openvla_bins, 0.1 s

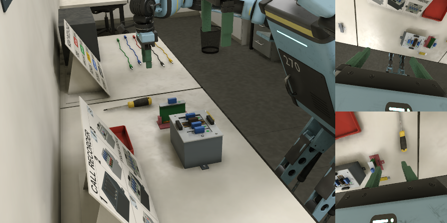R -78 -187 1363, 4 88 48, -26 -45 85, 56. L 109 -178 819, 4 88 48, -25 -46 85, 110. Base. Camera 702, -4 -88 -48

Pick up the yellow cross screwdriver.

120 136 139 128 128 128 130 128 128 128 128 128 128 255 128 128 128
